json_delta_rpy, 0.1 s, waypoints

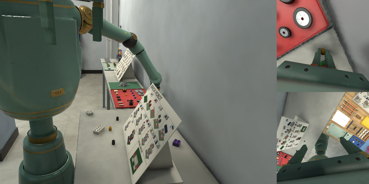R 451 -147 528, 0 0 -100, 0 -100 0, 110. L 236 641 20, 0 0 -100, 100 8 0, 15. Base. Camera 797 -432 567, -51 79 -34, 83 55 6

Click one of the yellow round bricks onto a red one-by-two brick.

{"right": {"position": {"x": -0.1, "y": -0.3, "z": -0.3}, "rotation": {"roll": -0.1, "pitch": -0.1, "yaw": 0.0}}, "left": {"position": {"x": -1.2, "y": -0.1, "z": 20.5}, "rotation": {"roll": 0.1, "pitch": 0.2, "yaw": -0.1}, "grip": 0.00}, "base": {"forward": 0.3, "left": 0.0, "turn_left": 0.0}}
